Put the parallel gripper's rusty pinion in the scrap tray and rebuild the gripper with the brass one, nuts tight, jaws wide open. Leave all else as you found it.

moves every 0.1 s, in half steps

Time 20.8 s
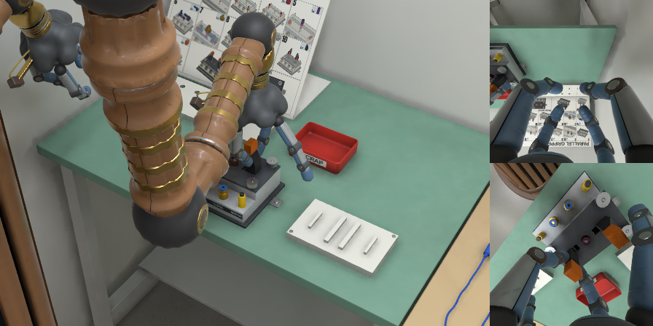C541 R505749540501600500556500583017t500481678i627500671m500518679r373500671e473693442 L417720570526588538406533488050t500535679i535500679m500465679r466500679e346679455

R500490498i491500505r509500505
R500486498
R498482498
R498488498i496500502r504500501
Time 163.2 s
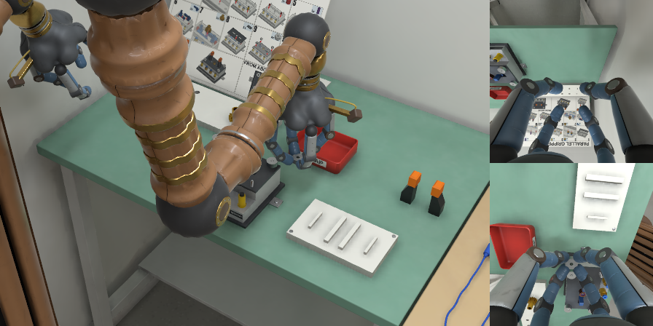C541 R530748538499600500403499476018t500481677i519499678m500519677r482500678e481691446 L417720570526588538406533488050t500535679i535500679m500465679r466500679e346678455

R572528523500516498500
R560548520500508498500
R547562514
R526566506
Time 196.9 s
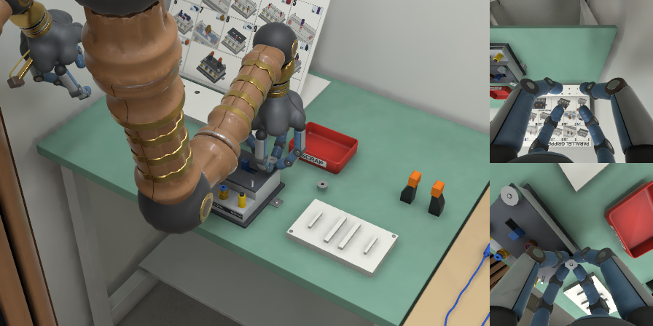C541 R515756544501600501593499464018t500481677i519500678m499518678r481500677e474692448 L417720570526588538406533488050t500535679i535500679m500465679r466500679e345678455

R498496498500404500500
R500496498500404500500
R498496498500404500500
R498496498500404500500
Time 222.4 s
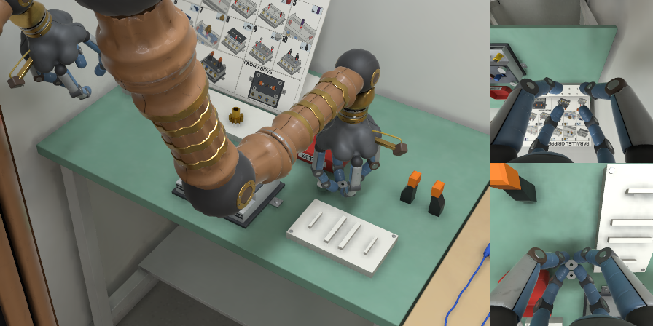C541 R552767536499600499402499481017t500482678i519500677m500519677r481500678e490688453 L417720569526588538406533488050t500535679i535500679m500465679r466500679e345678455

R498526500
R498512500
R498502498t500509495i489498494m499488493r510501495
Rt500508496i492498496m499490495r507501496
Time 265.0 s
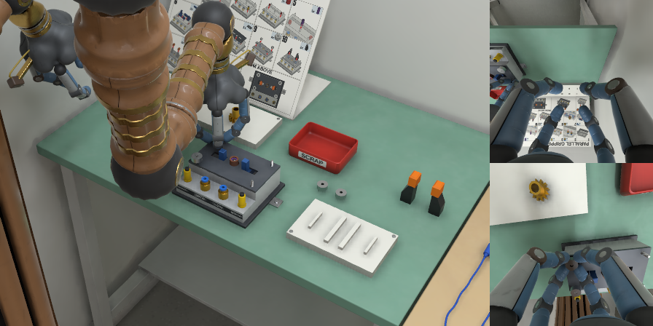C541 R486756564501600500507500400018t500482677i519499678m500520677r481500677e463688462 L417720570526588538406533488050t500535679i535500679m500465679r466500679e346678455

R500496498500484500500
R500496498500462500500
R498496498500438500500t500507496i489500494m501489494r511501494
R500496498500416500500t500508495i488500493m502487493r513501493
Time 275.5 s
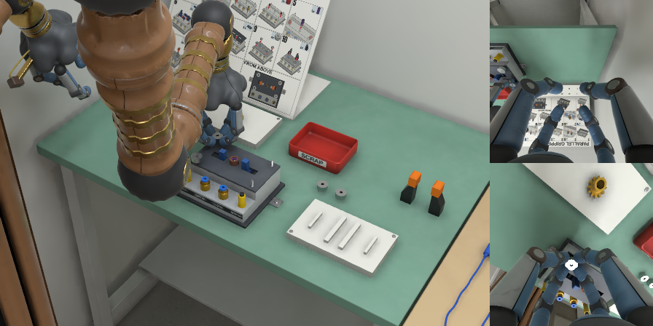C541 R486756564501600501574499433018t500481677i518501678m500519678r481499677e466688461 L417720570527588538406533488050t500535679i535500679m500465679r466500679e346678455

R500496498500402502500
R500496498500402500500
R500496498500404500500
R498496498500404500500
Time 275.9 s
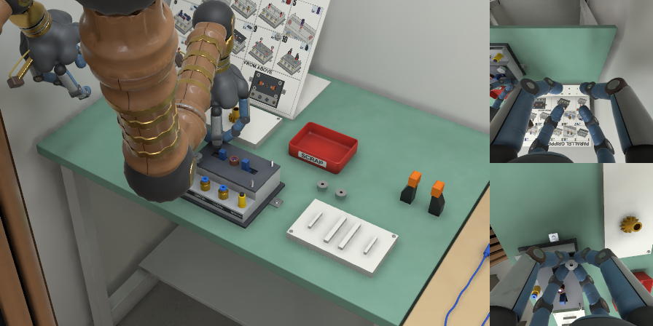C541 R486756564500600501599500511018t500481677i518501678m500519677r481499677e468688461 L417720570527588538406533488050t500535679i535500679m500465679r466500679e345678455

R500496498500402500500
R500496498500402500500
R498498498500402500500
R498500498500404500500
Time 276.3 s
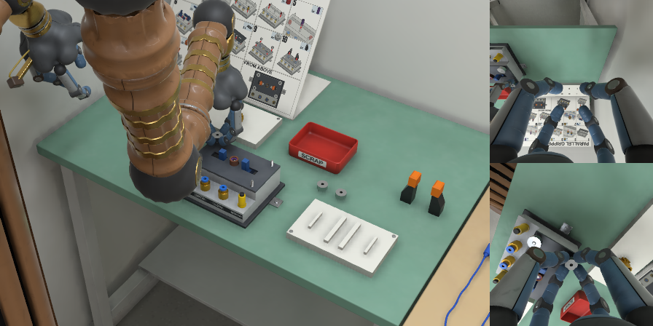C541 R486755564500600501565499576018t500481677i518500678m500519677r481499677e470688460 L417720570527588538406533488050t500535679i535500679m500465679r466500679e345678455

R500500498500404500500
R500500498500402500500
R500498498500402500500i484497491m500486492e502500504
R498498498500404500500
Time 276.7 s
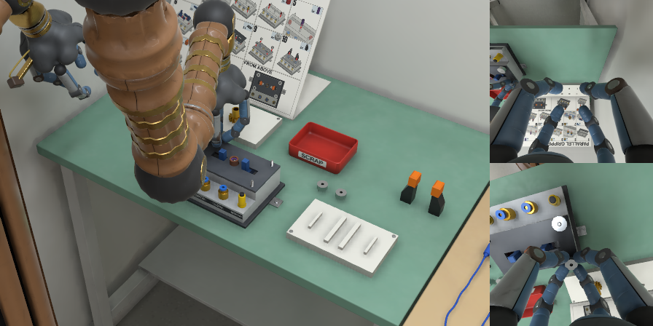C541 R486756564500600500505500600018t500481677i518500678m500519677r481499677e472688460 L417720570526588538406533488050t500535679i535500679m500465679r466500679e346678455

R498498498500404500500
R498498498500402500500
R500498498500402500500
R500498498500402500500
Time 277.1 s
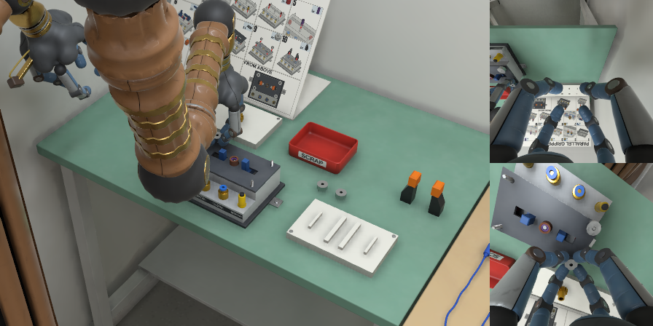C541 R486756564499600500429500570018t500481677i518500678m500518677r481499677e473688460 L417720570526588538406533488050t500535679i535500679m500465679r466500679e346678455

R500498498500404498500
R500498498500404498500
R500498498500402500500
R498498498500402500500
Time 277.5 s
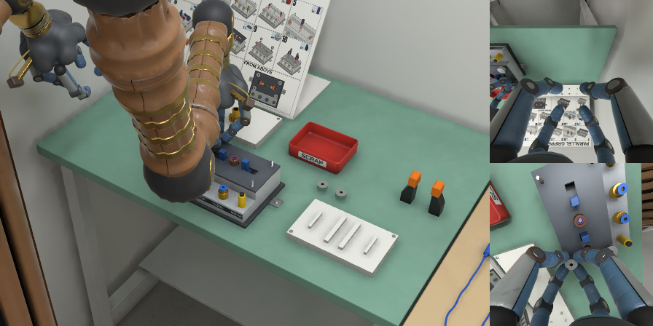C541 R486756564500600499400500503018t500481677i518500678m500518677r481499677e476688460 L417720570527588538406533488050t500535679i535500679m500465679r466500679e346678455

R498498498500404500500
R500498498500404500500
R500498498500402500500t500510495m500487493
R498498498500402500500
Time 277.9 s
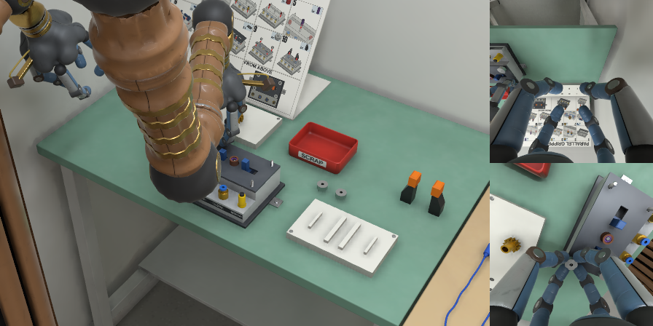C541 R486756564501600499419500442018t500481677i518499678m500519677r481499677e478688460 L417720570526588538406533488050t500535679i535500679m500465679r466500679e346678455

R498498498500414500500
R500498498500432500500
R500496498500456500500
R498494496
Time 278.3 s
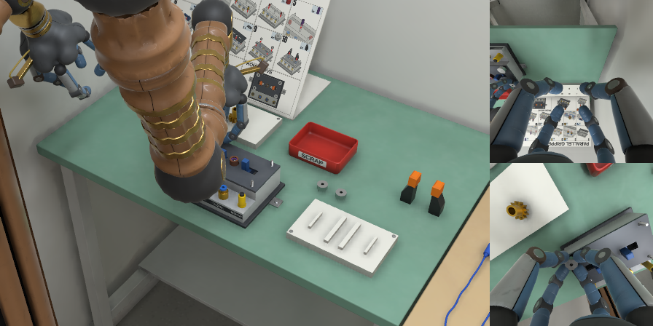C541 R486755564501600499465500406018t500481678i519499678m501519677r482500677e479688460 L417720570526588538406533488050t500535679i535500679m500465679r466500679e346678455

R500494496
Rt500508496i486498492m498490495r511502495
Rt500507497i488498494m498492497r508502497
R500498498r508502496
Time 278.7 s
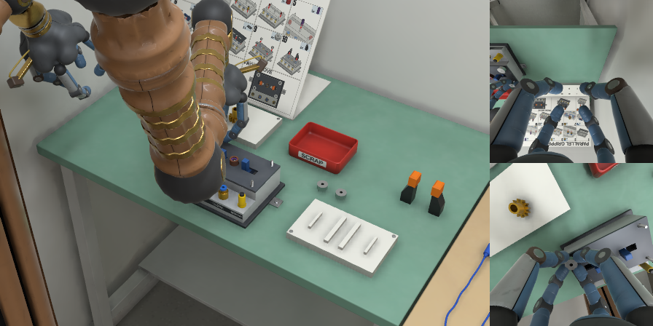C541 R486755564501600500469500405018t500481678i519500678m500519677r481500678e479688460 L417720570526588538406533488050t500535679i535500679m500465679r466500679e346678455

Ri489498494m499491496r509501495
hold
hold
R500492496
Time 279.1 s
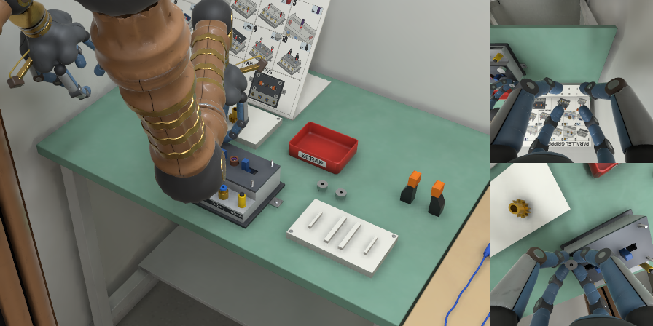C541 R486755564501600500469500405019t500481678i519500678m500519678r481500678e479688460 L417720570526588538406533488050t500535679i535500679m500465679r466500679e345678455

R500488496
R500488498
R500488498
R500486498
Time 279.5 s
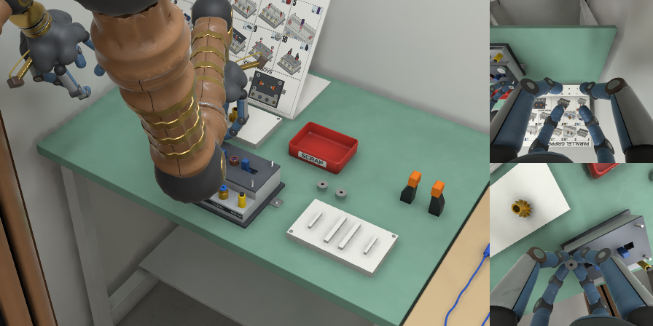C541 R486752564501600500468500405019t500481678i519500678m500519678r481500678e479688460 L417720570526588538406533488050t500535679i535500679m500465679r466500679e346678455

R500486498
R500482496500500502500
R507478495500502502500
R527482490500510502500
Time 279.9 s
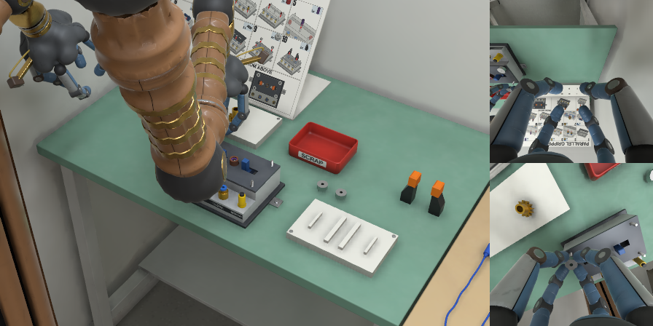C541 R487749563500600500468500405019t500481678i519500678m500519678r481500678e480688460 L417720570527588538406533488050t500535679i535500679m500465679r466500679e346678455

R547490486500520500500
R562494482500528500500
R570496480500532500500
R576498479500534500500t500508496i488499494m499490494r510501495e506500497
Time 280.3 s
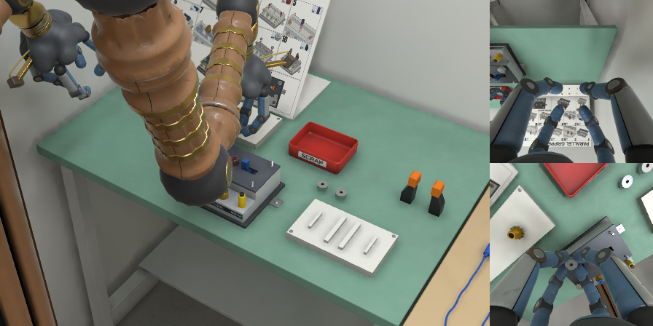C541 R500747560500600500450500413019t500481678i519500678m500519678r481500678e482688458 L417720570527588538406533488050t500535679i535500679m500465679r466500679e346678455

R578498479500534500500t500509495i486499493m499488493r512501494
R574498479500532498500t500507496i488498494m499490495r510501495
R574498479500532498500i489498494m500491495r509501495
R574500479500534500500t500508495i487498493m500490494r511501494
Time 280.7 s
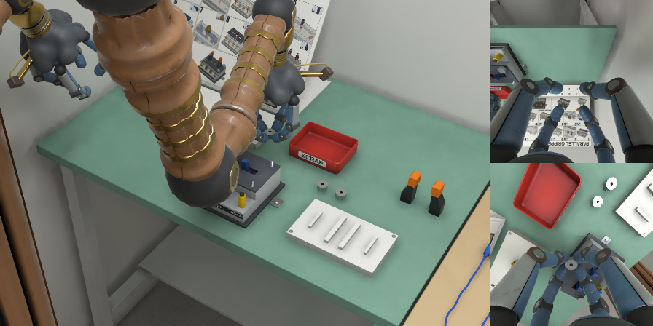C541 R514747557500600500432500427018t500481678i518500678m500519678r481499678e484688458 L417720570527588538406533488050t500535679i535500679m500465679r466500679e346678455

R576500479500534500500t500507496i489498494m500491495r509501495
R574500479500532498500t500508496i487498493m499489495r511501495
R574500479500532498500t500507497i489498494m499491496r509501496
R574500479500534498500
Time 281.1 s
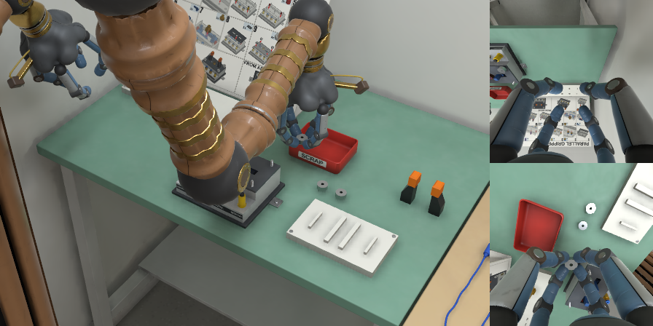C541 R533748552500600500414500449019t500481678i518500678m500519678r481499678e489687458 L417720570526588538406533488050t500535679i535500679m500465679r466500679e345678455

R574498477500534498500t500507496m500491495
R574498479500532500500t500508495i487498493m500489494r511502494
R574500479500530500500t500507496i489498494m500491495r510502495
R572514479500526498500
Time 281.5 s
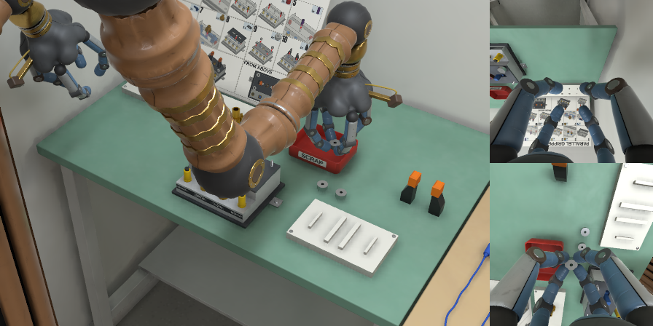C541 R550748547499600500404499472018t500481678i518500678m500519678r481500678e494685460 L417720570526588538406533488050t500535679i535500679m500465679r466500679e345678455

R568530480500520498500t500508496i488497493m500489494r511501494
R558548483i488497494m499490495r510501495
R545560486500502498500i487498493m499488494r512501494
R523564492500500498500t500510495i485498492m499487493r514501493
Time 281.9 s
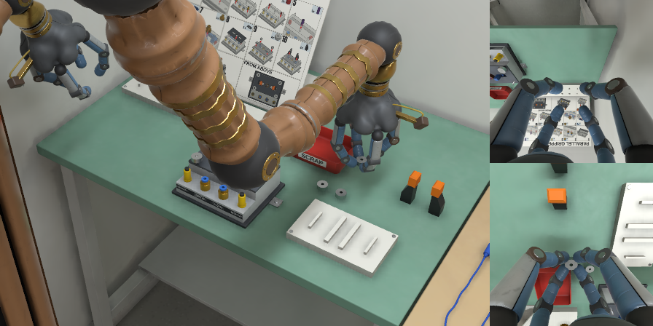C541 R562757544499600500402499481018t500481678i518500678m500519678r481500678e500682462 L417720569526588538406533488050t500535679i535500679m500465679r466500679e345678455

R506560499t500510494i484498491m499486492r514501492
R498544500
R496528498
R496514498
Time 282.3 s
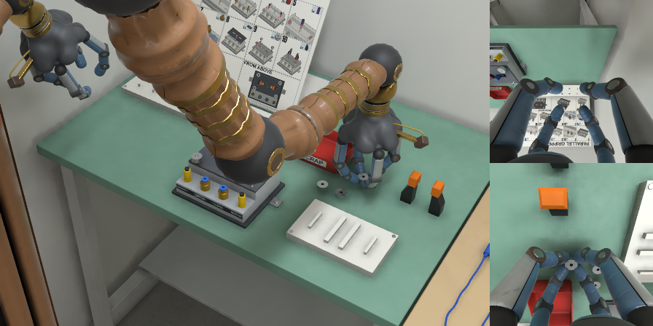C541 R564768544499600499402499481018t500481677i518500678m500519677r481499678e501681463 L417720570526588538406533488050t500535679i535500679m500465679r466500679e345678455

Rt500508496i487498493m499489494r511501494
Rt500506497i489498495m499492496r509501496
hold
Ri489498494r509502495
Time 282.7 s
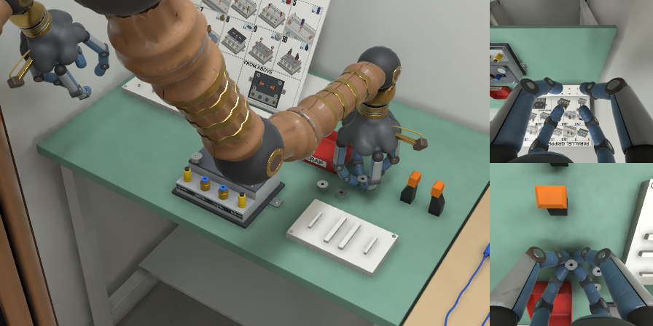C541 R564770544500600500402500481019t500481678i519500679m500519678r481499678e501681463 L417720569526588538406533488050t500535679i535500679m500465679r466500679e345678455

R498500498
hold
R498502498
R498502500
